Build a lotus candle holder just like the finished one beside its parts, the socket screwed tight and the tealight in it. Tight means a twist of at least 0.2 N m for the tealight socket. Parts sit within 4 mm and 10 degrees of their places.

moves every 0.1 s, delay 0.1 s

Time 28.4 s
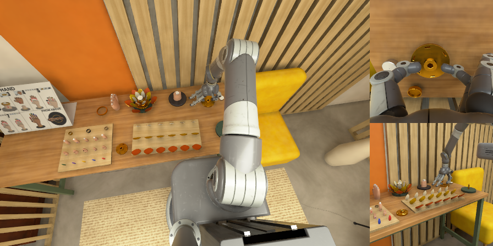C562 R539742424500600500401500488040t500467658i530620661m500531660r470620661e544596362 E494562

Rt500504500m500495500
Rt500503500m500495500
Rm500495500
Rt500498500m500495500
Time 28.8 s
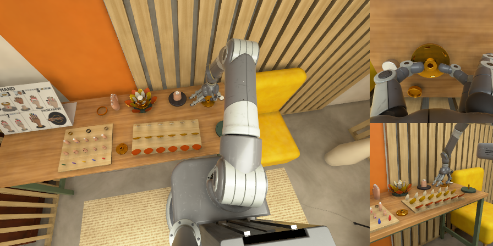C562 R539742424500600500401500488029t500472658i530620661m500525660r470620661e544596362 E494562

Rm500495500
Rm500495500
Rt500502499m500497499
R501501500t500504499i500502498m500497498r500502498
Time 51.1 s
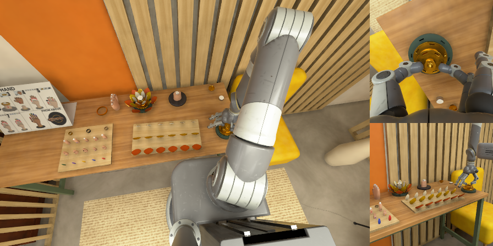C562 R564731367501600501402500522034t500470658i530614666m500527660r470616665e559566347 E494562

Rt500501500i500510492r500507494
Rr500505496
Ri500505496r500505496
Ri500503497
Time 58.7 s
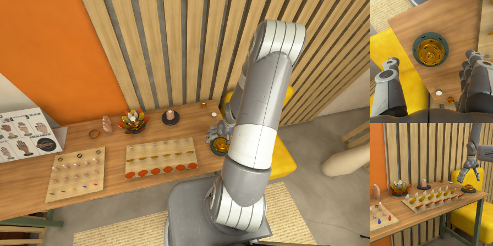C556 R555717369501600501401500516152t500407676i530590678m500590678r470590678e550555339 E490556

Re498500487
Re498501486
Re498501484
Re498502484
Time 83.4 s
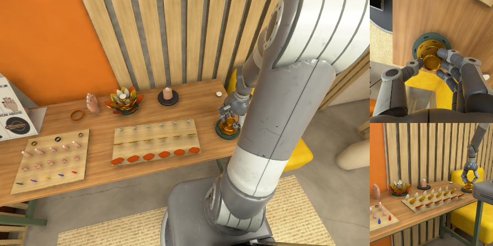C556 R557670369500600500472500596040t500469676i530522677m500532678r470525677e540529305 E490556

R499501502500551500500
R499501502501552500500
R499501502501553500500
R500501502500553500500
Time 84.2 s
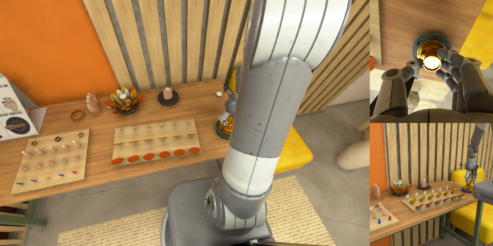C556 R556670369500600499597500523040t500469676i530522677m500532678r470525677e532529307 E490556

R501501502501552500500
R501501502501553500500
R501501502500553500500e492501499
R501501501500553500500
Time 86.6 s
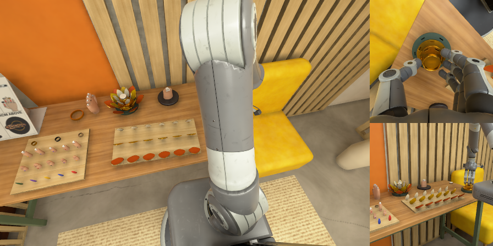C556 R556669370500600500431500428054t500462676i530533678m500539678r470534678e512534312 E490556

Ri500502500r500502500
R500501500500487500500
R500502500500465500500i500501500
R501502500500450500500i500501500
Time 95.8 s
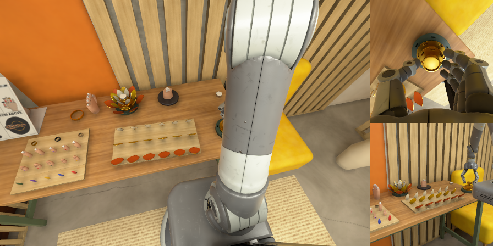C556 R556670370500600500589500453052t500461676i530537678m500537678r470536678e528530308 E490556

R500501500500447500500
R500501500500448501500
R500501500500448501500
R500501500500448500500
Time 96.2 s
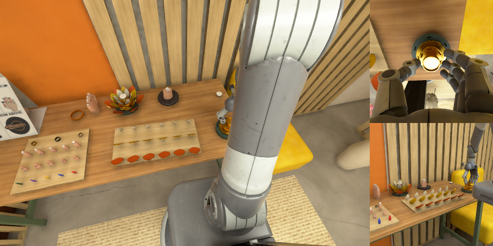C556 R556670370500600500594500533052t500461676i530537678m500537678r470536678e533529307 E490556

R500501500500448500500
R500501500500448500500
R500501500500448500500
R500501499500448500500
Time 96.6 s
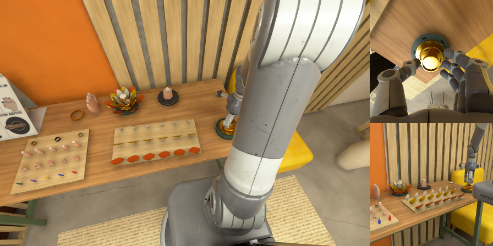C556 R556670370500600500541500591052t500461676i530537678m500537678r470536678e537529306 E490556

R500501500500448500500
R501502500500448500500
R501502500500448500500
R500501500500448500500
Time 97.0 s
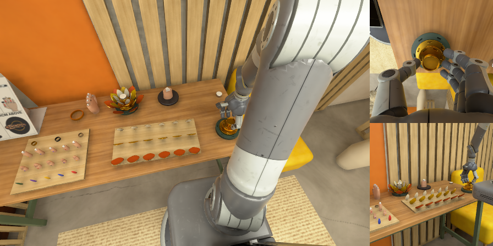C556 R556670370500600500462500592052t500461676i530537678m500537678r470536678e541529305 E490556

R500501500500448500500
R500501500500448500500
R500501500500448500500
R500501500500448500500
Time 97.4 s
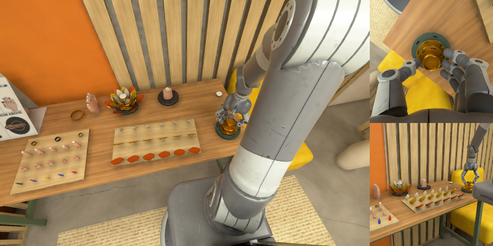C556 R556670370500600500407500536052t500461676i530537678m500537678r470536678e544529304 E490556

R500501500500447500500
R500501500500447500500
R500501500500452500500t500504500i500496500m500495500r500496500
R500501500500471500500t500505500i500490500r500495500
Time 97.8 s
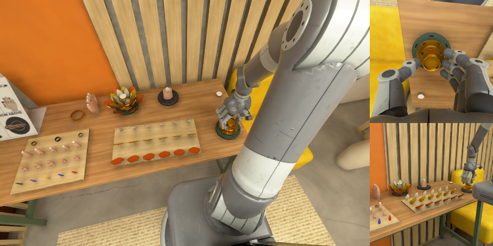C556 R556670370500600500409500458051t500462676i530536678m500536678r470536678e548529303 E490556

R500501500500490500500t500505500m500495500r500495500
Rt500505500i500495500m500495500r500495500
Rt500505500i500497500m500499500r500495500
Rt500502500i500501500m500499500r500499500
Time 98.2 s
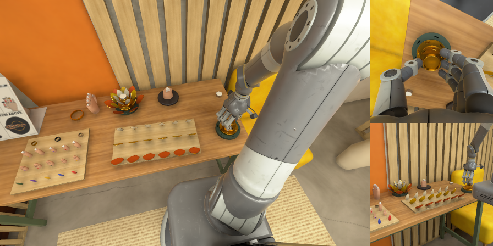C556 R556670370500600500413500450042t500467676i530528678m500532679r470529678e548529303 E490556

Rt500503499i500499500m500497499r500499500
Rt500506498i500497499m500494498r500498499
R500502500500504500500t500509497i500495499m500493498r500497499
R500502500500523500500
R500501500500543500500t500509498i500497500m500492499r500497500
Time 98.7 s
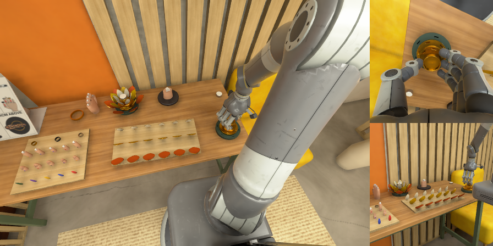C556 R556670370500600500410500457040t500469675i530524677m500532678r470527677e548529303 E490556

R499501500500551500500
R499501500500552500500
R499501500500553500500i500499499m500491498
R499501500500553500500
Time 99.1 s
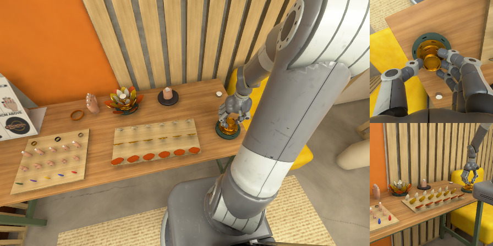C556 R557670370500600500406500533040t500469676i530522677m500532679r470524677e544529304 E490556

R499501501500552500500
R499501501500552500500
R499501501500552500500
R499501501500553500500
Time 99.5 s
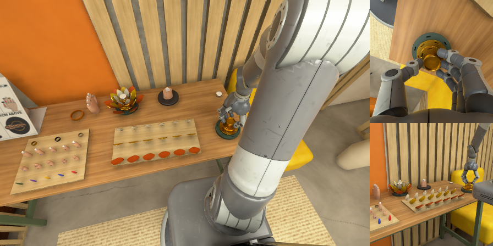C556 R556670369500600500460500591039t500469676i530522676m500532678r470524677e540529305 E490556

R499501502500552500500
R500501502500552500500
R500501502500552500500
R500501502500553500500m500492498
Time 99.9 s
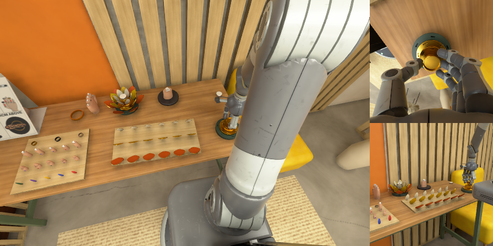C556 R556670369500600500538500592039t500469676i530522676m500532678r470524677e536529306 E490556

R500501502500553500500
R500501502500552500500
R501501502500552500500
R501501502500553500500
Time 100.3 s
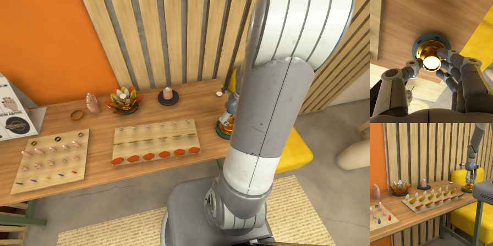C556 R556670369499600500594501535039t500469676i530522676m500532678r470524677e532529307 E490556

R501501502500553499500
R501501501500552499500
R501501501500552500500e493500499
R501501501500553500500
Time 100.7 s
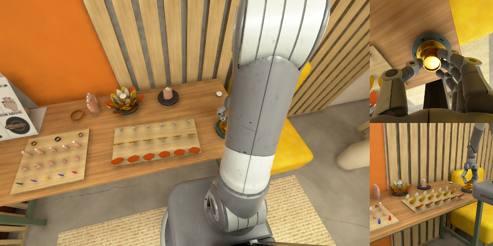C556 R556670369500600500590500456040t500469676i530522676m500532678r470524677e528530308 E490556

R502501501500555500500t500509497i500499500m500491498r500499499
R501501500500555499500
R501501500500555499500
R501501500500555500500
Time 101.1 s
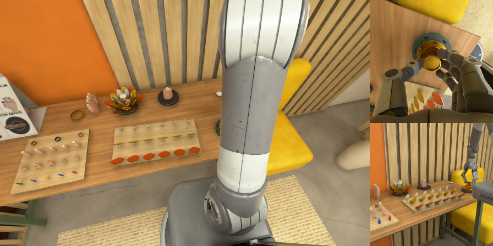C556 R556670370500600500527500404039t500469676i530521676m500532678r470523677e522531310 E490556

R501501500500555500500
R501501499500555500500
R500501499500551500500
R500501499500531500500
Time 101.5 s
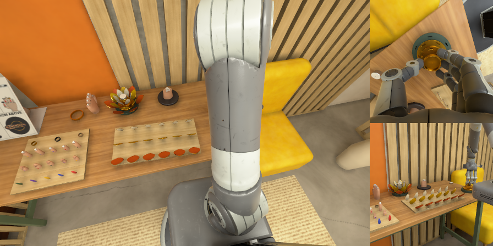C556 R556670370500600500445500416039t500469675i530521676m500532678r470523676e513534312 E490556

R500501499500510500500
hold
hold
Rt500504499m500495499
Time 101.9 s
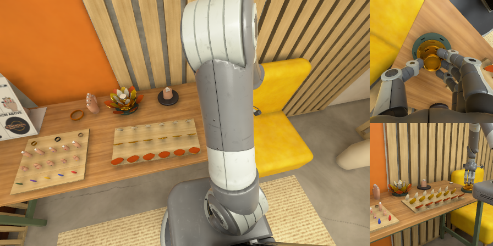C556 R556670370500600500431500428041t500468676i530521676m500533679r470523676e512535313 E490556

Rt500501500m500500501
Rt500498500i500502500m500502500r500502500
Rt500497500i500503500m500503500r500503500
Rt500496499i500505500m500504499r500505500
Rt500494500i500511501m500506500r500509501
Rt500494500i500511501m500502500r500509501
Rt500497500i500510501r500508501
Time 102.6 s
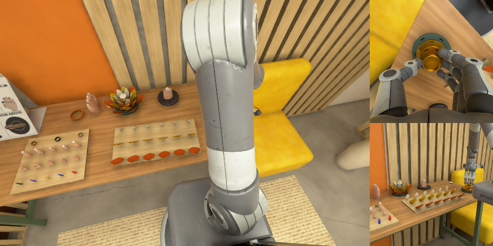C556 R556670369500600500431500427051t500464675i530528677m500538678r470530677e512534313 E490556

Ri500506501
Rm500499500
R500501501500494500500
R500501501500483500500e499499498
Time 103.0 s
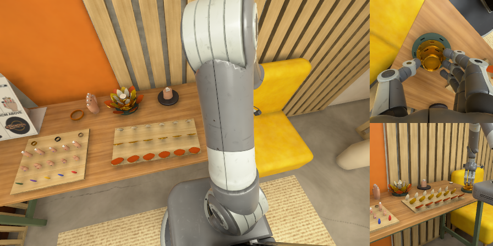C556 R556670370500600500432500427052t500462675i530536678m500537678r470536678e513534313 E490556

R500502500500470500500
R499502500500457500500
R501501500500449500500
R501501500500447500500
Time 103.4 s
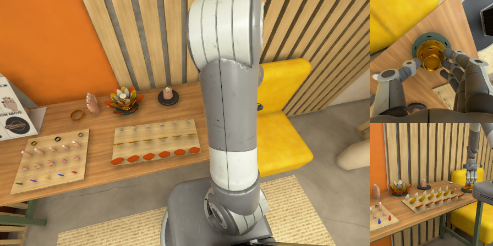C556 R556670370500600500479500402052t500462675i530536678m500537678r470536678e517533311 E490556

R500501500500447500500
R499501500501448500500
R500501500501448500500
R500501500500447500500
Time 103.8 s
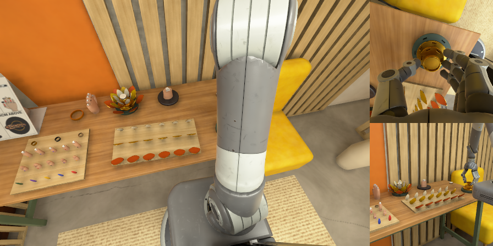C556 R556670370500600500558500418052t500462675i530536678m500537678r470536678e524531309 E490556

R500501500500447500500
R500501500500448500500
R500501499500448500500
R500501500500447500500
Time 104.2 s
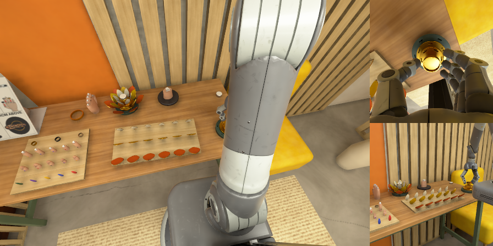C556 R556670370500600500599500487052t500462675i530536678m500537678r470536678e530530308 E490556

R500501500500447500500
R500501500500448500500
R500501500500448500500
R500501500500447500500
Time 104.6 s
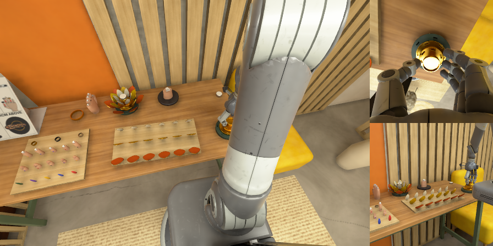C556 R556670370500600501577499563052t500462675i530536678m500537678r470536678e534529306 E490556

R501501500499453500500
R500502500499464500500
R500502500500478500500t500504500i500496500m500494499r500496500
R500502499500491500500
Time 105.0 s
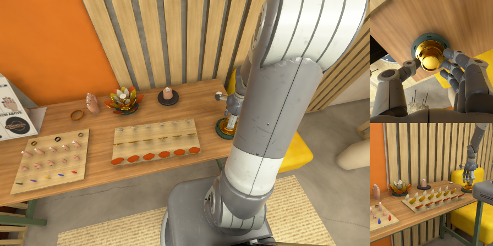C556 R556670370500600500524500597052t500462675i530536678m500537678r470536678e537529306 E490556

Rt500504500i500496500
Rt500504500i500496500m500496500r500496500
Rt500504500i500496500m500496500r500496500
Rt500499500i500496500m500501500
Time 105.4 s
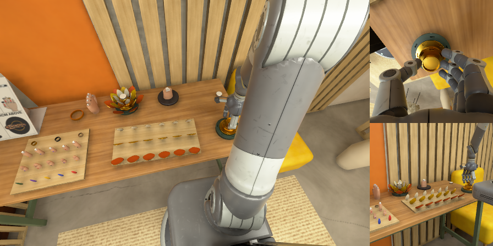C556 R556670369500600500520500598042t500465676i530531678m500531678r470531678e537529306 E490556

Ri500496500m500501500r500496500
Ri500496500r500496500
Ri500496500
Ri500496500r500496500
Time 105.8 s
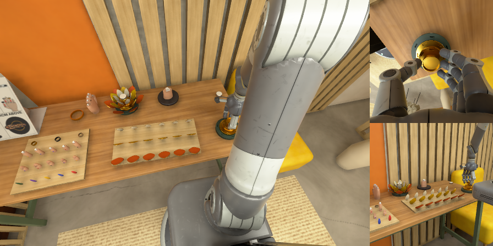C556 R556670370500600500520500598044t500464676i530526678m500532678r470526678e537529306 E490556

Ri500496500
Ri500496500r500496500
Ri500496500r500496500
Ri500496500
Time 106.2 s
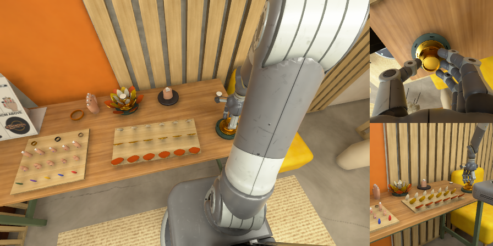C556 R556670370500600500520500598044t500464676i530522678m500532678r470522677e537529306 E490556

Ri500496500r500496500
Ri500496500
Ri500496500r500496500
Ri500496500r500496500
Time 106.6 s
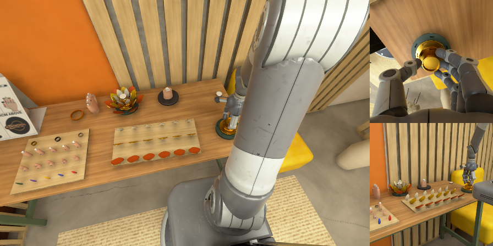C556 R556670370500600500520500598044t500464676i530517678m500532678r470518677e537529306 E490556

Ri500496500
Ri500496500r500496500
Ri500496500r500496500
Ri500496500
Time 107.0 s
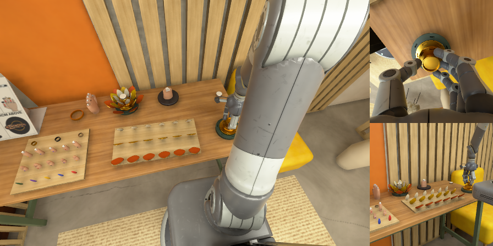C556 R556670370500600500520500598044t500464676i530513678m500532678r470514678e537529306 E490556

Ri500496500r500496500
Ri500495500r500496500
hold
Ri500499500r500499500
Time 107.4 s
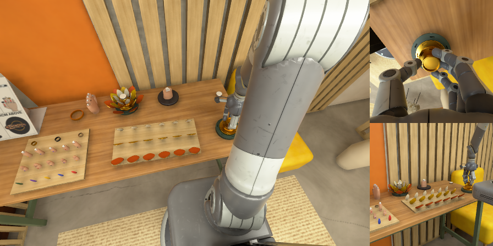C556 R556670370500600500520500598044t500464676i530509678m500532678r470510678e537529306 E490556

Rt500509498i500496498m500495499r500497498
Rt500514497i500494497m500492499r500494498
R500501500500511500500t500515496i500493496m500492498r500494497
R500501500500530500500t500516495i500493497m500491498r500493497
R500501501500543500500t500519494i500492496m500489497r500492496
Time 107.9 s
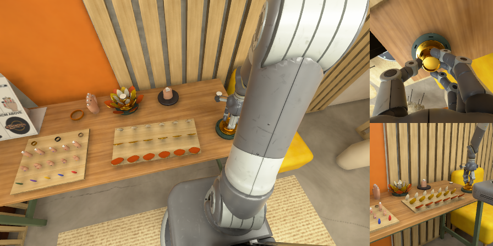C556 R556671369500600500541500591039t500468675i530505677m500531678r470508677e536529306 E490556

R500501501500547500500t500521493i500492497m500488497r500491497
R500501501500547500500t500524492i500491496m500486496r500491496
R500501501500547500500t500526490i500491496m500484496r500491496
R500501501500548500500t500526490m500484495
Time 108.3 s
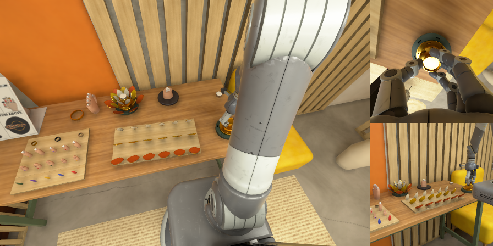C556 R556671369500600500591500541038t500469675i530504676m500531678r470505676e532530308 E490556

R501501501500548500500t500527490i500490496m500482495r500491497
R501501501500547500500m500481495
R501501501500547500500
R502501501500547500500i500499500m500479494r500491496
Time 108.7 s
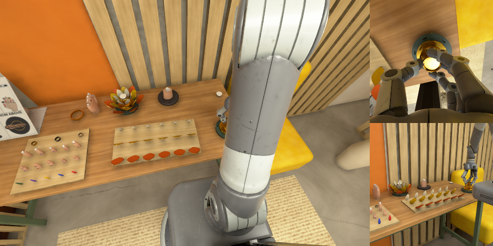C556 R556671370500600500595500469038t500470675i530497674m500532678r470504676e528530309 E490556

R502501500500547500500
R502501500501546500500
R501502500500545500500
R501502500500543500500t500526490i500501501r500492496
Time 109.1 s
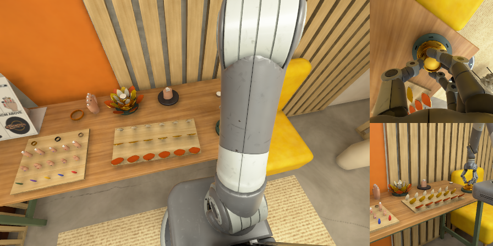C556 R556671370500600500552500415038t500470675i530497674m500532678r470504676e523531310 E490556

R501501499500542500500
R501501499500540500500
R501502499500538500500i500502501m500477493
R500502499500536500500
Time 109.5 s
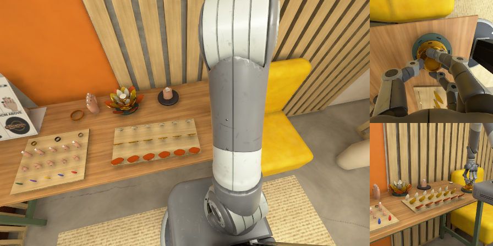C556 R556671370500600500494500400038t500472674i530496674m500533678r470502675e517533312 E490556

R500502498500534500500t500525490i500503502m500473492r500492497e491501499
R499502498500531500500
R499502498500528500500i500505503
R499502499500522500500
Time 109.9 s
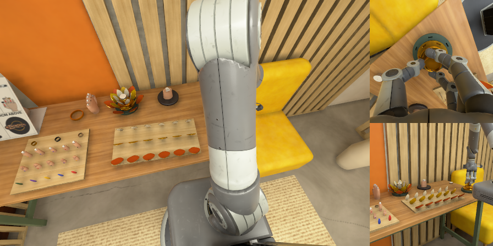C556 R557671370500600500451500413038t500472674i530494673m500534678r470503676e512535313 E490556

R499502499500514500500i500507504m500472491r500490496e490502499
R499502500501508500500
hold
R498502500500503500500m500469490r500499499
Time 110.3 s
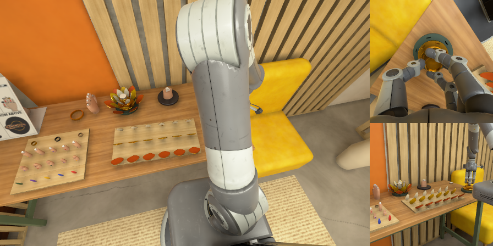C556 R557670370500600500440500420038t500474674i530495674m500535679r470496673e510536314 E490556

Rt500524490r500502501
hold
Rt500512496i500503502m500484496r500501501e496499498
R498501499t500499500i500500499m500499500r500499500
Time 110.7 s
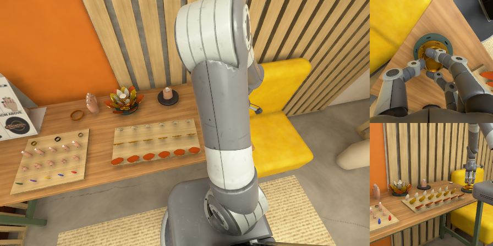C556 R557670370500600500440500420038t500474674i530495674m500536679r470497674e509536314 E490556

Rt500498500i500502500m500501500r500501500e494500497
Rt500497500i500504500m500502500r500503500
R498501500t500497500i500506501m500503500r500505500
Rt500492500i500518503m500507499r500516502
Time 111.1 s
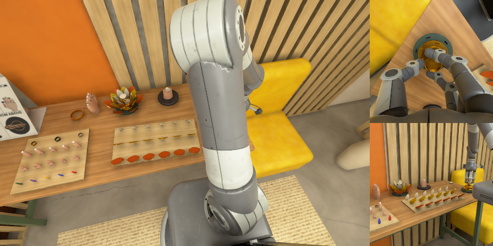C556 R557670370500600500439500421044t500470674i530494672m500538679r470498673e508537314 E490556

Rt500483501i500538505m500514499r500539504
Rt500486501i500552504m500511499r500541504
Rt500492501i500553505m500504500r500541504
Rt500500501i500546502m500497500r500530500
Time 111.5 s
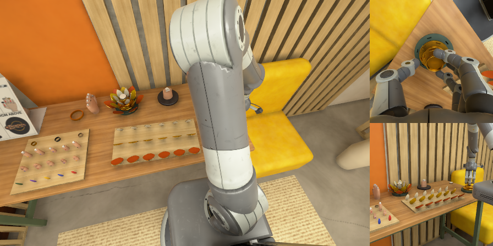C556 R556670370500600500438500421069t500457675i530536676m500550678r470535677e508537314 E490556

Rt500503500i500508501m500494500r500507501
Ri500492502m500493500r500496501
Ri500486502m500493500r500491501
Rm500494500r500494501
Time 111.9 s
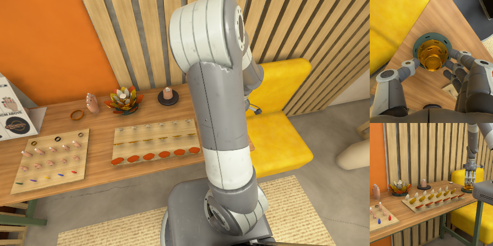C556 R556670370500600500439500421060t500459676i530543678m500543678r470541678e508536314 E490556

hold
R500496500i500501500m500499500r500501500
R500486500t500508499i500497500m500497500r500497500e493496489
R500478500500499500500t500503500m500497500e486497487
